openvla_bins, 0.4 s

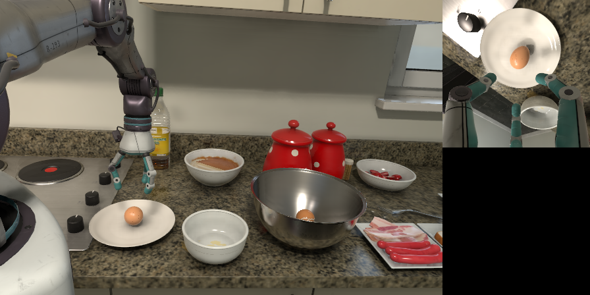R -193 83 718, -7 97 21, 95 0 32, 66, tips 0 -40 124, 34 20 123, -34 19 123. Camera 458, 6 -94 -35

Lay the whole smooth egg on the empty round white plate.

129 116 123 128 128 128 141 128 128 128 128 128 128 128 128 128
